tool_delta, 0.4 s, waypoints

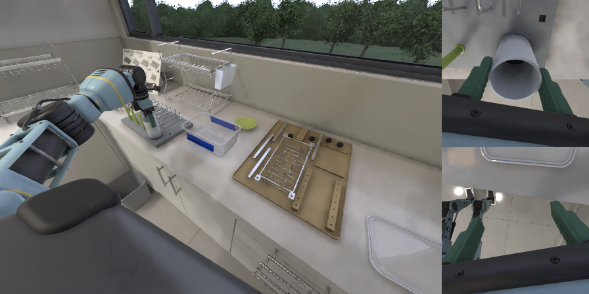R 456 246 -23, 0 100 0, 97 0 -26, 90. L -335 392 597, 1 100 0, 65 -1 -76, 59. Base. Head 26 43. Camera 1353, 0 68 73, 100 0 0

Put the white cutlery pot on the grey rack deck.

R500500500 L500500500500500500526 B500500500
